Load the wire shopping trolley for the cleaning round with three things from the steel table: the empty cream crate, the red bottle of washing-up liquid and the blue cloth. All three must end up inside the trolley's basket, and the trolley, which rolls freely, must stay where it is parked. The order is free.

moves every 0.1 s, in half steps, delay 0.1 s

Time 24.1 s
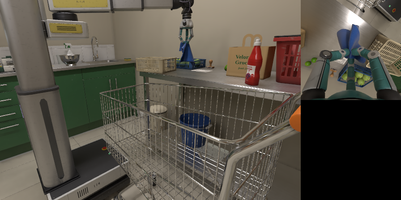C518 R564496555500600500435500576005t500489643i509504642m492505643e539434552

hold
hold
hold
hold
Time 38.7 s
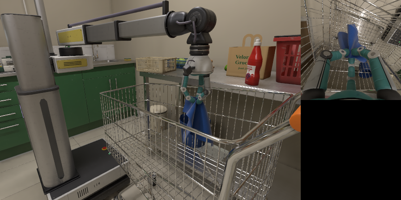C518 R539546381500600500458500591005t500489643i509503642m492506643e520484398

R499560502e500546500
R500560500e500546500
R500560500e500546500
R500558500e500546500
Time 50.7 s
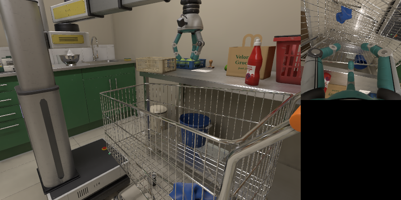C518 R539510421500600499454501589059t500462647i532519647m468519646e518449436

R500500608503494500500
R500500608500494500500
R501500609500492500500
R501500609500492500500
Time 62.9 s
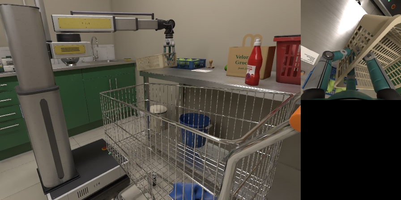C518 R538524589500600500426500567000t500490645i504504646m495504646e514463581

R500490500
R500490500
R500490500
R500490500
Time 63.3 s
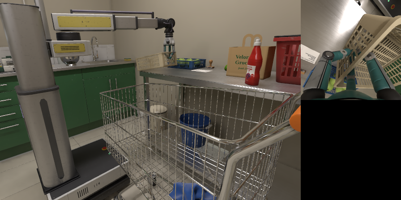C518 R538522589500600500426500567000t500490645i504504646m495504646e514461581

R500492500
R500492500
R500494500
R500494500
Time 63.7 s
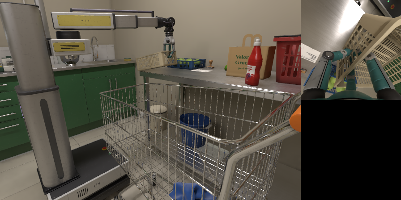C518 R538520589500600500426500567000t500491645i504504646m495504646e514459581

R500494500
hold
R500496500
R500498500502500501500
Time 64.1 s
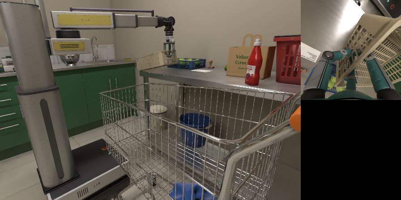C518 R538519589500600500426500567000t500491645i504504646m495504646e514458581

hold
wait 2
R498498499
hold
hold
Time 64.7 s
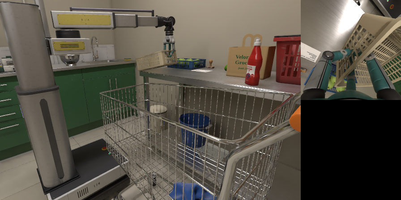C518 R538519589500600500426500567000t500491645i504504646m495504646e515458581

hold
R500498500
hold
R500496500
hold
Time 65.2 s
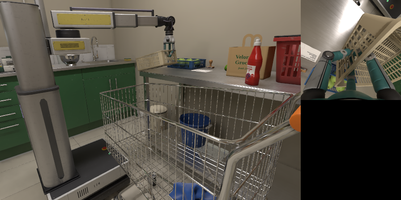C518 R538519589500600500426500567000t500491645i504504646m495504646e515457581

R500496500
R500496500
R501494498
R501494498
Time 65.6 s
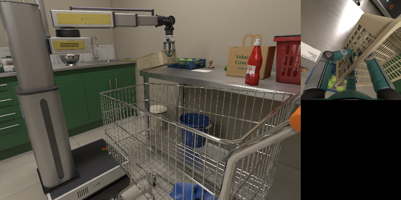C518 R538518589500600500426500567000t500491645i504504646m495504646e515456581

R500494500
R500494500
R500494500
R500494500
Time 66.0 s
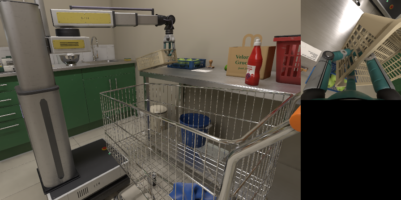C518 R538517589500600500426500567000t500491645i504504646m495504646e515455581

R500494500
R500492500
R500492500
R500492500
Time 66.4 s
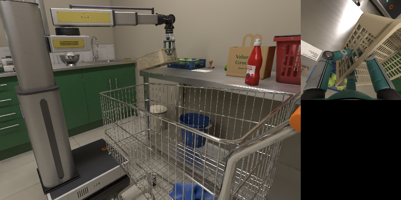C518 R539515589500600500426500567000t500491645i504504646m495504646e515454581

R500492500
R498490499
R498490499
R500490500
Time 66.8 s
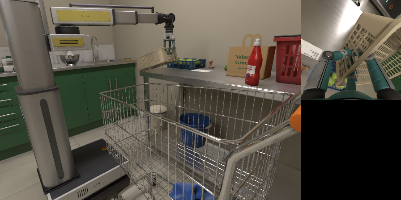C518 R538514589500600500426500567000t500491645i504504646m495504646e515452581

R500490500
R500490500
R500490500t500529479
R499490502
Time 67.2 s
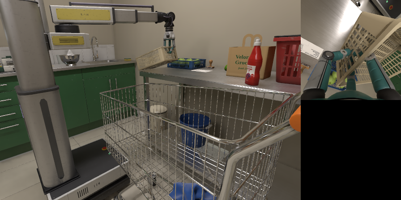C518 R539512589501600500426501567000t500491645i504504646m495504646e514450581

R499488502502500504500
R498488499
R501488498
R500488500
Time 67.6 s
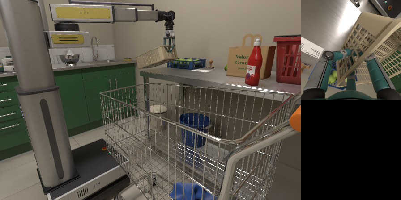C518 R538509589500600500426500567000t500491645i504504646m495504646e515448581

R500488500
R500488500
R500488500
R500488500
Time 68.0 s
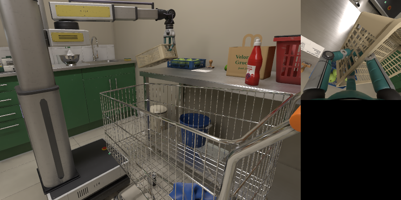C518 R539507589500600500426500567000t500491645i504504646m495504646e515446581

R498488499
R498488499
R500488500
R500488500
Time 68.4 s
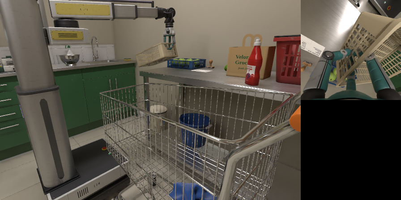C518 R538505589500600500426500567000t500491645i504504646m495504646e515443581

R500488500
R500488500
R500488500
R499488502
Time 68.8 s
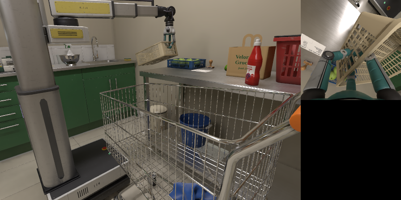C518 R539502589500600500426500567000t500491645i504504646m495504646e515441581

R499488502
R500488500
R500488500
R498488499
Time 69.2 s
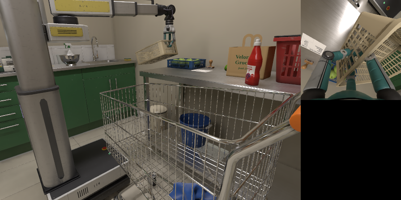C518 R539500589500600500426500567000t500491645i504504646m495504646e515439582

R498488499
R500488500
R500490500
R500490500
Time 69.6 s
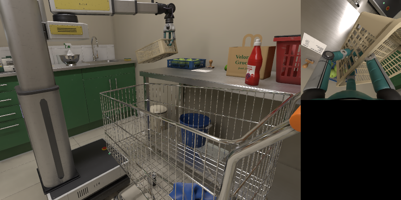C518 R539498589500600500426500567000t500491645i504504646m495504646e515436581

R500490500
R500488500
R500490500
R498490499
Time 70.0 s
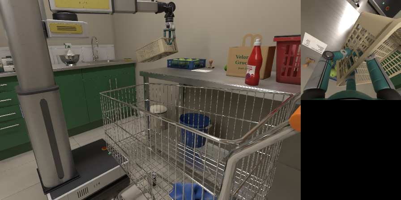C518 R539495589500600500426500567000t500491645i504504646m495504646e515434581

R498490499
R500490500
R500492500
R500492500
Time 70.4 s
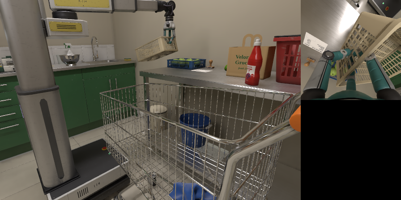C518 R539493589500600500426500567000t500491645i504504646m495504646e515432581

R500492500
R500492500
R500492500
R500492500
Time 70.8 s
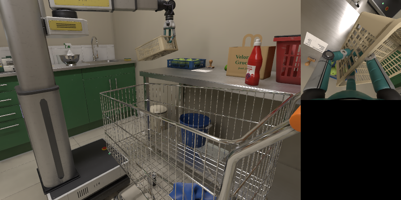C518 R539492589500600500426500567000t500491645i504504646m495504646e515430581

R500492500
R498494499
R498494499
R500494500
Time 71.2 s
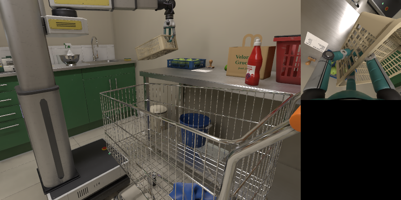C518 R538491589500600500426500567000t500491645i504504646m495504646e515429581

R500494500
R499496502
R499496502
R500496500
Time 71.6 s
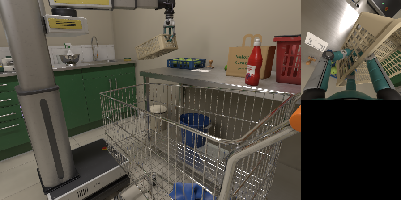C518 R538490589500600500426500567000t500491645i504504646m495504646e515428581

R500496500
hold
R500496500
hold
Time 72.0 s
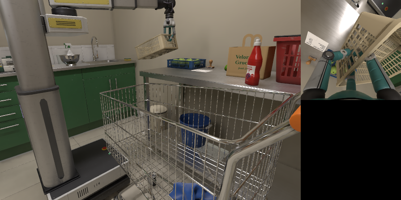C518 R538489589500600500426500567000t500491645i504504646m495504646e515428581

hold
hold
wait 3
R499500494
R503500484
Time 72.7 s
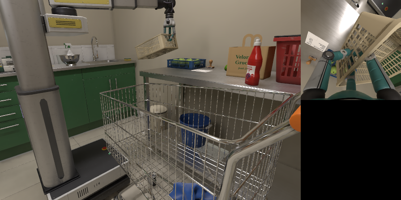C518 R539489589500600500426500567000t500491645i504504646m495504646e515427581

R507500472
R511500458
R515500443503502500500
R517500429
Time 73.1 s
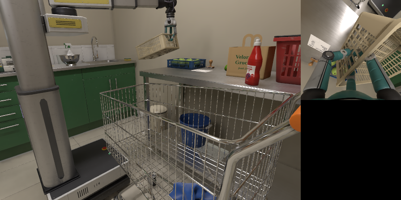C518 R540489583500600500426500567000t500491645i504504646m495504646e516427577

R517500419
R517500406500502500500
R516500395
R513500382500504500500
